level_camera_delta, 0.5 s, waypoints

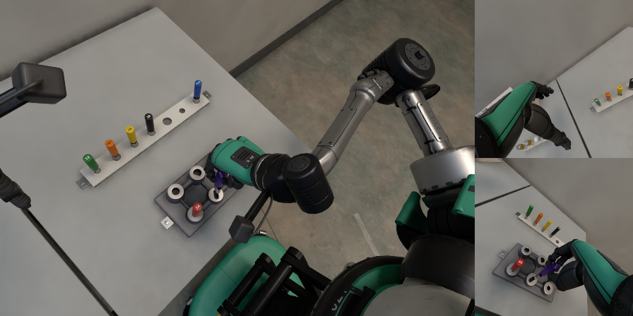R 75 510 173, -1 100 2, -71 -2 70, 4, tips 13 37 123, 28 56 125, 4 56 124, -10 43 56, -22 42 51. L -223 348 114, 0 100 0, 74 0 -67, 96, tips 15 12 123, 21 -106 124, 4 -106 125, -13 -107 122, -28 -104 102. Camera 664, 19 90 39, 98 -20 0

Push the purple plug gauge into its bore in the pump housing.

R504530494500497500496t506527488i493486494m501487493r500500500l500500500 L500500500
